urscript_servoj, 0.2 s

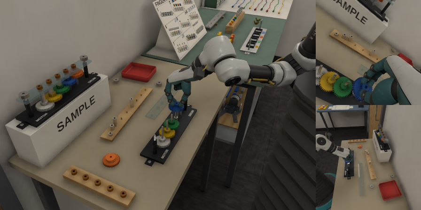R joints -15 20 127 -10 -85 54, 343 -359 101, 4 1 -100, 71 -70 2, 10, tips 16 34 125, 25 58 125, 7 60 125, -10 43 56, -22 41 51. Torso joints 407. Base. Camera 605 302 608, -23 -77 -59, -96 28 0
servoj([-0.2624, 0.3495, 2.2100, -0.1788, -1.4850, 0.9362])
rq_move(228)
set_thumb([0.016, 0.034, 0.125])
set_index([0.025, 0.058, 0.125])
set_middle([0.007, 0.060, 0.125])
set_ring([-0.010, 0.043, 0.056])
set_little([-0.022, 0.041, 0.051])
set_torso([0.407])
set_base([0.000, 0.000, 0.0000])

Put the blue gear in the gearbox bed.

servoj([-0.2629, 0.3474, 2.1998, -0.1813, -1.4739, 0.9378])
rq_move(255)
set_thumb([0.016, 0.044, 0.122])
set_index([0.023, 0.053, 0.123])
set_middle([0.007, 0.055, 0.123])
set_ring([-0.011, 0.044, 0.055])
set_little([-0.021, 0.041, 0.051])
set_base([0.000, 0.000, 0.0005])
